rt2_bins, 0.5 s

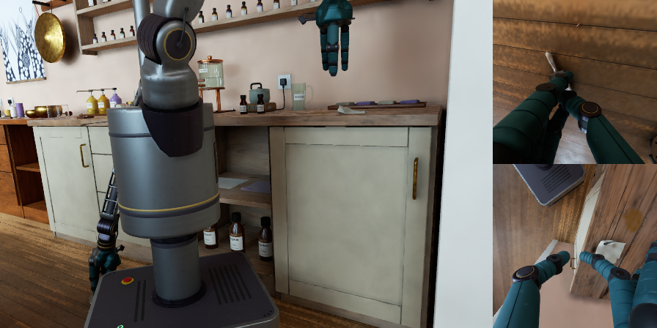R 616 -51 1074, -1 0 -100, 52 86 0, 21, tips 0 -26 232, 37 163 208, 0 23 235, -37 156 213. L -363 519 75, -19 15 -97, 76 -60 -24, 0, tips 0 -36 223, 37 -15 249, 0 -55 252, -37 -15 249. Camera -14 -1203 992, 24 95 -20, 97 -25 -5

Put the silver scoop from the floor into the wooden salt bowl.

0 128 128 128 128 128 128 228 128 128 128 128 128 128 128 128 128 128 128 128 128 130 118 128 128 128 255 128 128 129 128 128 128 128 127 127 128 128 128
